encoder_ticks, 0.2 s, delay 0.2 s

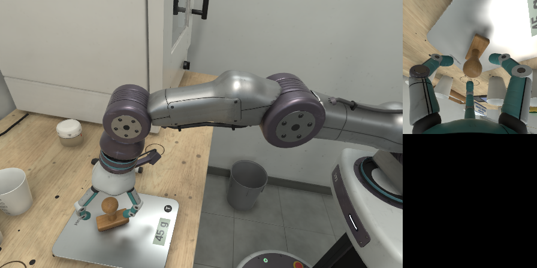R joints -12 72 30 62 -101, 624 124 80, 25 5 -97, -40 92 -5, 65, tips 0 -36 117, 35 20 120, -35 20 120. Torso joints 709. Camera 454 388 509, 3 -78 -63, -99 -13 12
1909,2872,2394,2758,893,65,0,-36,117,35,20,120,-35,20,120,709

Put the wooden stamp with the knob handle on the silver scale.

1909,2704,2564,2756,893,119,0,-68,123,59,34,123,-59,34,123,709
